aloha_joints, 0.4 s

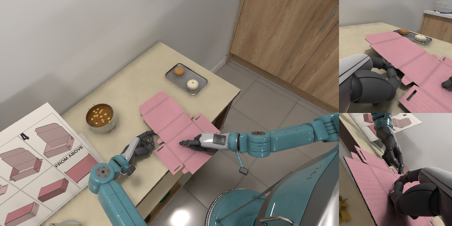R joints 12 22 -53 117 -26 -47 40, 425 -9 804, 47 16 -87, 76 44 49, 0, tips 33 77 95, 28 109 122, 5 40 64. L joints 45 18 -22 58 85 -77 -20, 527 108 822, -47 -60 -65, -79 62 1, 0, tips 32 -78 94, 28 -110 121, 5 -40 64. Torso joints 285. Base. Camera 291 232 1511, 38 -34 -86, -74 -67 -5
[0.785, 0.313, -0.387, 1.014, 1.480, -1.349, -0.342, 0.00, 0.032, -0.078, 0.094, 0.028, -0.110, 0.121, 0.005, -0.040, 0.064, 0.204, 0.376, -0.920, 2.048, -0.449, -0.823, 0.701, 0.00, 0.033, 0.077, 0.095, 0.028, 0.109, 0.122, 0.005, 0.040, 0.064, 0.285, 0.000, 0.000, 0.000]

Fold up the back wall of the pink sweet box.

[0.724, 0.357, -0.375, 1.187, 1.480, -1.360, -0.240, 0.00, 0.032, -0.078, 0.094, 0.029, -0.110, 0.121, 0.005, -0.040, 0.063, 0.293, 0.382, -0.920, 2.068, -0.190, -0.975, 0.650, 0.00, 0.033, 0.077, 0.094, 0.028, 0.109, 0.122, 0.005, 0.040, 0.064, 0.285, 0.000, 0.000, 0.000]
